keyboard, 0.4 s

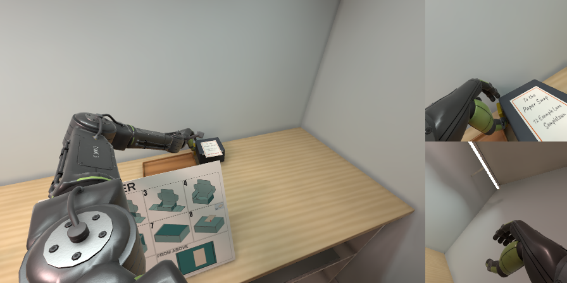R 506 218 -94, 14 43 89, 7 -90 42, 44, tips 14 17 124, 21 77 125, 4 77 125, -12 77 122, -27 80 109. L -92 541 735, 29 88 37, 15 34 -93, 44, tips 15 -17 125, 24 -76 126, 6 -76 125, -10 -40 66, -21 -39 60. Base. Head 49 36. Camera 1457, 0 58 81, 100 0 0

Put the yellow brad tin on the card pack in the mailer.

L> d1 f9 w1 x1
